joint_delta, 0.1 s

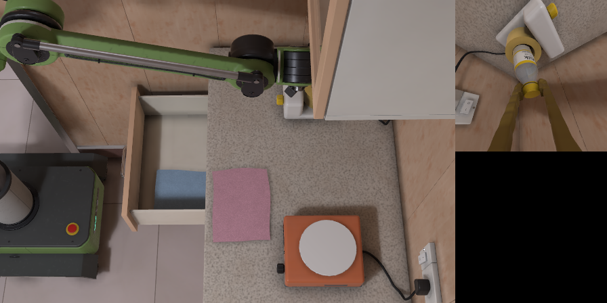R joints 2 57 105 35 72 109, 1088 112 574, 31 54 -78, -89 45 -3, 31. Torso joints 286. Camera 914 -723 1923, -4 40 -92, 100 1 -4

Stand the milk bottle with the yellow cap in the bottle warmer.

R500510494499514511469
